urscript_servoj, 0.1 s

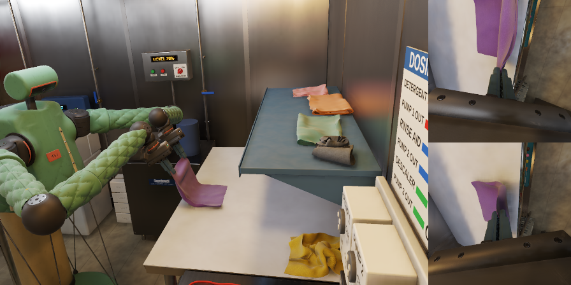R joints 86 36 -78 123 -117 90 -20, 708 -14 1051, 49 12 -87, -84 -21 -50, 2. L joints 79 49 -69 129 62 -94 -21, 695 153 1051, 50 -5 -86, -86 8 -50, 2. Torso joints 626. Base. Camera 1286 -1214 1646, -29 89 -34, 96 28 -8
servoj([1.5045, 0.6244, -1.3691, 2.1382, -2.0364, 1.5665, -0.3423]) # right
rq_move(250) # right
servoj([1.3702, 0.8538, -1.2042, 2.2453, 1.0869, -1.6427, -0.3726]) # left
rq_move(250) # left
set_torso([0.626])
set_base([0.000, 0.000, 0.0000])

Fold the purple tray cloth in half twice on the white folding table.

servoj([1.4966, 0.6317, -1.3566, 2.1059, -2.0014, 1.5492, -0.3720]) # right
rq_move(248) # right
servoj([1.3641, 0.8399, -1.1971, 2.2146, 1.1084, -1.6337, -0.3697]) # left
rq_move(249) # left
set_base([0.000, 0.000, -0.0002])
